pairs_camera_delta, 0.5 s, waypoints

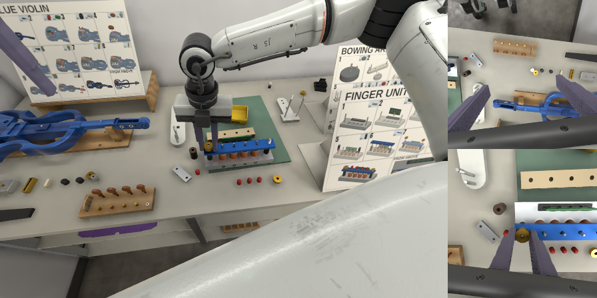R -46 -9 514, 0 60 80, 100 2 -1, 27. L -357 -83 267, 0 60 80, -93 30 -22, 128. Base. Head -22 53. Camera 510, 0 -60 -80

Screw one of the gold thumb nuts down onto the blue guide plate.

R: position x=-1 y=+0 z=+2 rotation rx=-0.1 ry=+36.3 rz=+48.1 grip=-5 | L: position x=+0 y=+0 z=+0 | base forward=+0 left=+0 turn_left=+0.0
